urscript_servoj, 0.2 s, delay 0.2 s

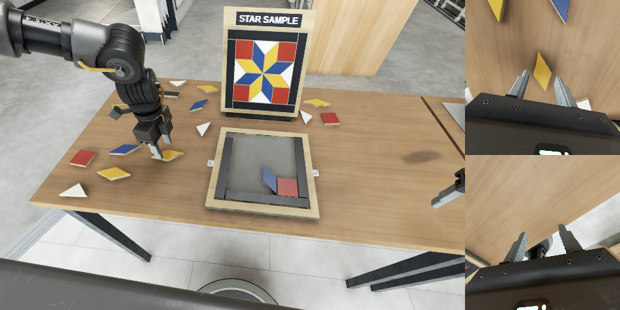R joints 128 70 -127 126 -81 10 -14, 380 -450 86, 0 1 -100, -39 -92 0, 62. L joints 112 35 -124 112 -64 9 68, 494 271 44, 0 0 -100, 100 -10 0, 50. Torso joints 679. Base. Head 8 52. Camera 125 10 522, 61 9 -79, 14 -99 0
servoj([2.2353, 1.2156, -2.2244, 2.2044, -1.4224, 0.1677, -0.2419]) # right
rq_move(111) # right
servoj([1.9550, 0.6066, -2.1666, 1.9468, -1.1152, 0.1640, 1.1863]) # left
rq_move(138) # left
set_torso([0.679])
set_base([0.000, 0.000, 0.0000])
set_head([0.1402, 0.9068])

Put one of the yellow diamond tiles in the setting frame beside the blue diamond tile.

servoj([1.9412, 0.6029, -2.1694, 1.9398, -1.1092, 0.1532, 1.1763]) # left
set_base([0.000, 0.000, 0.0001])
